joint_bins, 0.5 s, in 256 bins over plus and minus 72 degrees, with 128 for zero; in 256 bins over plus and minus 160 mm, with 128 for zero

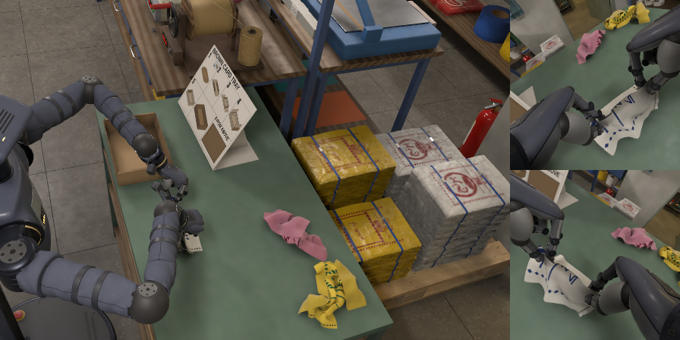R joints 96 41 -103 113 65 -55 75, 518 -68 939, -15 22 -96, 97 20 -10, 0, tips 17 35 125, 21 51 126, 8 50 125, -10 42 56, -22 41 51. L joints 86 40 -92 112 63 -62 71, 520 55 940, -15 -22 -96, -97 21 10, 1, tips 15 -36 124, 26 -50 126, 6 -54 126, -10 -43 56, -22 -42 51. Torso joints 668. Base. Camera 226 -1037 2270, 33 62 -72, 93 -36 11

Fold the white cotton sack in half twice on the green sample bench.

129 123 130 113 160 123 109 0 128 128 128 128 128 128 128 128 128 128 128 128 128 128 128 129 123 131 113 156 121 114 0 128 128 128 128 128 128 128 128 128 128 128 128 128 128 128 127 128 128 128
